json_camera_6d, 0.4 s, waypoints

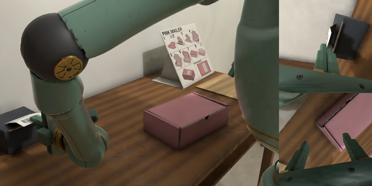R 315 -50 903, -42 86 29, -86 -28 -42, 70. L -268 72 761, -76 -20 61, 4 93 35, 0. Base. Camera 463, 0 -92 -38
{"right": {"position": [0.315, -0.050, 0.903], "rotation": [0.285, 0.426, -0.859, -0.863, -0.276, -0.423], "gripper": 0.070}, "left": {"position": [-0.268, 0.072, 0.761], "rotation": [0.646, -0.292, 0.705, 0.037, 0.935, 0.354], "gripper": 0.000}, "base": [0.000, 0.000, 0.000]}

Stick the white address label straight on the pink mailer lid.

{"right": {"position": [0.315, -0.050, 0.903], "rotation": [0.284, 0.426, -0.859, -0.863, -0.276, -0.423], "gripper": 0.070}, "left": {"position": [-0.252, 0.044, 0.734], "rotation": [0.647, -0.293, 0.704, 0.035, 0.934, 0.356], "gripper": 0.002}, "base": [0.000, 0.000, 0.000]}
